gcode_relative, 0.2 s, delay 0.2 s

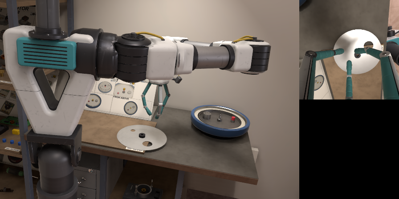R 398 -299 113, 0 -1 -100, -68 74 -1, 33, tips 0 -23 199, 20 12 199, -20 12 199. Base. Camera -708 -255 633, 92 -1 -38, 2 -100 8

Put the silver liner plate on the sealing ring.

G91 G1 X-3.1 Y8.9 Z-22.7 A-0.1 B-0.2 C1.9 S38.4
